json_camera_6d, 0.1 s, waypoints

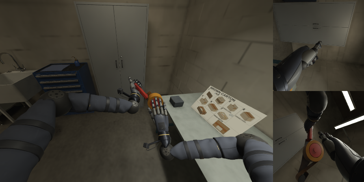R 129 134 604, 8 -37 93, -23 -91 -34, 29, tips 55 104 75, 27 143 97, 5 153 102, -17 145 98, -39 120 89. L 29 -86 623, 57 -79 24, 48 7 -88, 0, tips 65 -95 80, 22 -48 76, 5 -44 72, -12 -43 71, -29 -48 75. Base. Head -3 34. Camera 1534, 0 -83 -56
{"right": {"position": [0.129, 0.134, 0.604], "rotation": [-0.970, 0.181, 0.161, -0.227, -0.912, -0.343], "gripper": 0.029, "thumb": [0.055, 0.104, 0.075], "index": [0.027, 0.143, 0.097], "middle": [0.005, 0.153, 0.102], "ring": [-0.017, 0.145, 0.098], "little": [-0.039, 0.120, 0.089]}, "left": {"position": [0.029, -0.086, 0.623], "rotation": [-0.669, -0.615, -0.418, 0.478, 0.075, -0.875], "gripper": 0.000, "thumb": [0.065, -0.095, 0.080], "index": [0.022, -0.048, 0.076], "middle": [0.005, -0.044, 0.072], "ring": [-0.012, -0.043, 0.071], "little": [-0.029, -0.048, 0.075]}, "base": [0.000, 0.000, 0.000], "head": [-0.054, 0.592]}

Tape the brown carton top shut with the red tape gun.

{"right": {"position": [0.131, 0.134, 0.608], "rotation": [-0.970, 0.181, 0.159, -0.226, -0.913, -0.341], "gripper": 0.030, "thumb": [0.056, 0.104, 0.075], "index": [0.027, 0.143, 0.097], "middle": [0.005, 0.153, 0.102], "ring": [-0.017, 0.145, 0.097], "little": [-0.040, 0.122, 0.086]}, "left": {"position": [0.032, -0.087, 0.627], "rotation": [-0.675, -0.612, -0.412, 0.471, 0.072, -0.879], "gripper": 0.000, "thumb": [0.064, -0.096, 0.079], "index": [0.022, -0.047, 0.073], "middle": [0.005, -0.044, 0.068], "ring": [-0.012, -0.043, 0.069], "little": [-0.029, -0.048, 0.074]}, "base": [-0.020, 0.000, 0.013], "head": [-0.064, 0.595]}
